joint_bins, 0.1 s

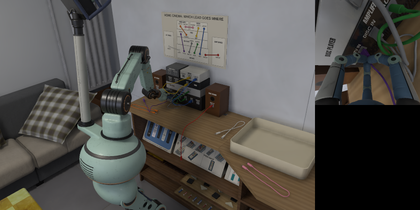R joints -28 57 95 37 -45 160, 638 255 61, 88 2 -48, -48 -5 -87, 1, tips 0 -9 137, 7 4 135, -7 3 135. Torso joints 277. Base. Camera -691 -986 923, 62 64 -45, 69 -72 -7

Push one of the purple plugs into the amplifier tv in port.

128 129 126 128 129 127 1 128 129 127 128 128 128 128 128 128 128 128 128 128
